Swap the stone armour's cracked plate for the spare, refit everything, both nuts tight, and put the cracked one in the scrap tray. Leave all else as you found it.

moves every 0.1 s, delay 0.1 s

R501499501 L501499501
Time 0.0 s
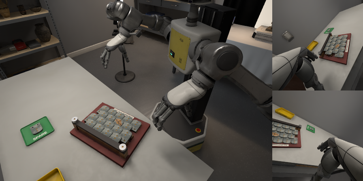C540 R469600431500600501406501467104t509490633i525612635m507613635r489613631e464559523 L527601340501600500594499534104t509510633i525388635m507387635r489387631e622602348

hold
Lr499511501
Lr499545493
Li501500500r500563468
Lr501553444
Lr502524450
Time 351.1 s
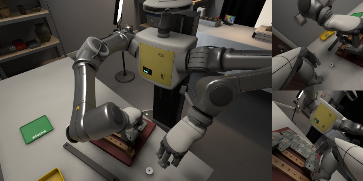C540 R488623344503600505551494586062t512512634i526590635m506590635r489543571e453568397 L522614313500600501578499562035t514475634i525424635m507423635r489457571e629554347

R499500502
hold
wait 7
R500503502
R501506502
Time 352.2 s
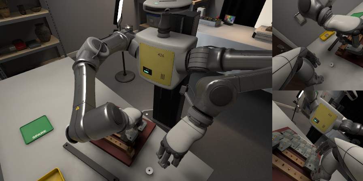C540 R488623344503600505551494586062t512512634i526590635m506590635r489543571e453568397 L522614313500600501578499562035t514475634i525424635m507423635r489457571e629554347

R501507502
R501506501
R500505502
R500504502
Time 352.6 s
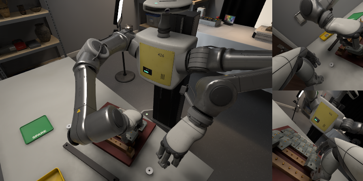C540 R488627344503600505551494586062t512512634i526590635m506590635r489543571e453570396 L522614313500600501578499562035t514475634i525424635m507423635r489457571e629554347

R500503502
R500502502
R500501502
hold
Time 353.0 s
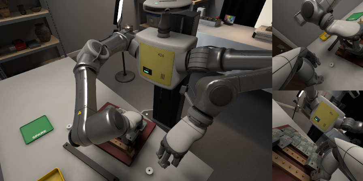C540 R488628344503600505551494586062t512512634i526590635m506590635r489543571e452570396 L522614313500600501578499562035t514475634i525424635m507423635r489457571e629554347

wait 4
R500499503
hold
hold
hold
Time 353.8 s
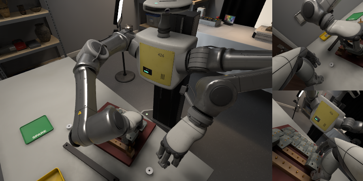C540 R488628344503600505551494586062t512512634i526590635m506590635r489543571e452570396 L522614313500600501578499562035t514475634i525424635m507423635r489457571e629554347

Rt501504500i500496500m500497500
Rt501505500i500495500m500495500
Rt501505500i500495500
Rt501504500i500495500m500495500
Rt500501500i500499500m501500500
Rt500505500i499498500m500499500r500500499
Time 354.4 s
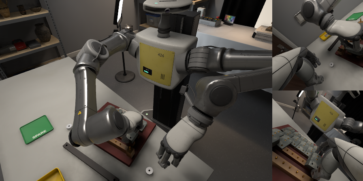C540 R488628344503600505551494586054t513515634i526585635m506585635r489543571e452570396 L522614313500600501578499562035t514475634i525424635m507423635r489457571e629554347

Rt500508500i499498500m500498500r500500497
Ri499496500m500497500
Rt500507499m500496499r500500497
Rt500507499i500495499r500500497
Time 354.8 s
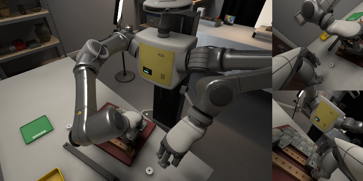C540 R488628344503600505551494586052t513517634i525585636m507585635r489543568e452570396 L522614313500600501578499562035t514475634i525424635m507423635r489457571e629554347

Rt500507499m500496499r500500497
Rt500507499r500500497
hold
Rt500508499r500501498
R500498501
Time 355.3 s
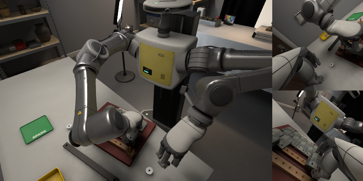C540 R488628344503600505551494586052t513516634i526585635m507585635r489544564e452570396 L522614313500600501578499562035t514475634i525424635m507423635r489457571e629554347

R500497501
R500496502t500508499r500501498
R500496502
R500495502
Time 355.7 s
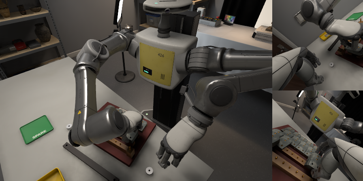C540 R488627344503600505551494586052t513516634i526585635m507585635r489545562e452570396 L522614313500600501578499562035t514475634i525424635m507423635r489457571e629554347

R501495502
R500494502
R500495502
hold
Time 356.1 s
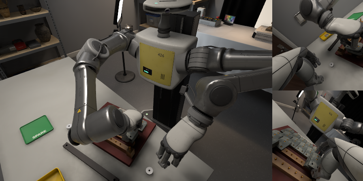C540 R488625344503600505551494586052t513516634i526585635m507585635r489545562e453569397 L522614313500600501578499562035t514475634i525424635m507423635r489457571e629554347

hold
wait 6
R492499508501500500500
R484499514501501500500
R480499517
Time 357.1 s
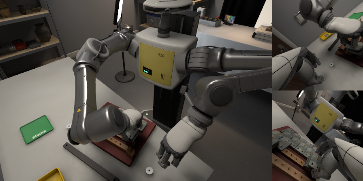C540 R486625346503600506551494585052t513516634i526585635m507585635r489545562e449567398 L522614313500600501578499562035t514475634i525424635m507423635r489457571e629554347

R481500516
R484503514500501500500e484495508
R488506511
R493509507500501500500
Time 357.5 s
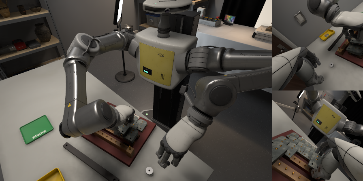C540 R479626351503600505553494585052t513516634i526585635m507585635r489545562e441564402 L522614313500600501578499562035t514475634i525424635m507423635r489457571e629554347

R497510504
R499509502
R500506502
R501503502t500508499r500501500
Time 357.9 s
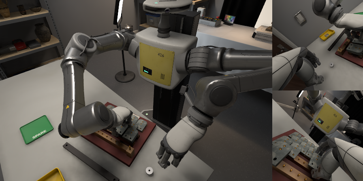C540 R478631352503600505553494584052t513516634i526585635m507585635r489545562e439566402 L522614313500600501578499562035t514475634i525424635m507423635r489457571e629554347

Rt500508499
Rt500508499
Rt500508499
Rt500508499
Rt500508499i500497500
Rt500508499
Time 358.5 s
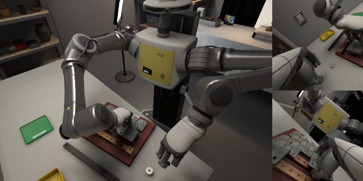C540 R478631352503600505553494584052t513516634i526585635m507585635r489546562e439566402 L522614313500600501578499562035t514475634i525424635m507423635r489457571e629554347

Rt500508499
Rt500507500i500496500
Rt500507500
R500499501500500499500t500508500
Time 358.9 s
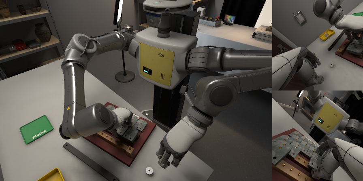C540 R478631352503600505553494584052t513516634i526585635m507585635r489546562e439566402 L522614313500600501578499562035t514475634i525424635m507423635r489457571e629554347

R500499501501500499500t500508499
R500500501502500498500
R501500500502500498500
R501500501502500499500
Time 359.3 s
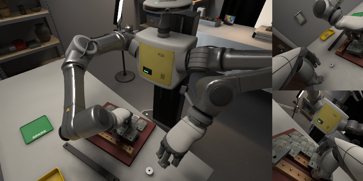C540 R478631352506600508553490584052t513517634i526585636m507585635r489546562e440568402 L522614313500600501578499562035t514475634i525424635m507423635r489457571e629554347

hold
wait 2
R499499501
hold
hold
